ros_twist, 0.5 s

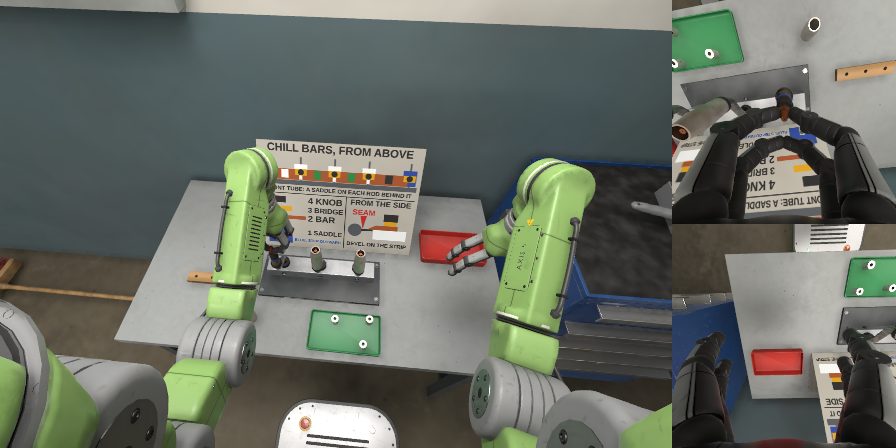R 439 -291 1042, 0 0 -100, 0 100 0, 126, tips 18 -74 147, 18 74 147, -18 74 147, -18 -74 147. L 494 195 982, 0 0 -100, 17 99 0, 7, tips 18 11 144, 18 -12 144, -18 -5 141, -18 5 141. Base. Head 5 55. Camera 105 6 1642, 57 5 -82, 9 -100 0

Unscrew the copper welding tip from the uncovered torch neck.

right_twist: {linear: {x: 0.000, y: 0.000, z: 0.000}, angular: {x: 0.00, y: 0.00, z: 0.00}}
right_gripper: {position: 0.126}
right_thumb: {thumb_x: 0.000, thumb_y: 0.000, thumb_z: 0.000}
right_index: {index_x: 0.000, index_y: 0.000, index_z: 0.000}
right_middle: {middle_x: 0.000, middle_y: 0.000, middle_z: 0.000}
right_ring: {ring_x: 0.000, ring_y: 0.000, ring_z: 0.000}
left_twist: {linear: {x: 0.000, y: 0.012, z: 0.001}, angular: {x: 0.00, y: 0.00, z: 0.73}}
left_gripper: {position: 0.000}
left_thumb: {thumb_x: 0.000, thumb_y: 0.000, thumb_z: 0.000}
left_index: {index_x: 0.000, index_y: 0.000, index_z: 0.000}
left_middle: {middle_x: 0.000, middle_y: 0.000, middle_z: 0.000}
left_ring: {ring_x: 0.000, ring_y: 0.000, ring_z: 0.000}
cmd_vel: {linear: {x: 0.000, y: 0.000}, angular: {z: 0.000}}
head: {pan: 0.00, tilt: 0.00}
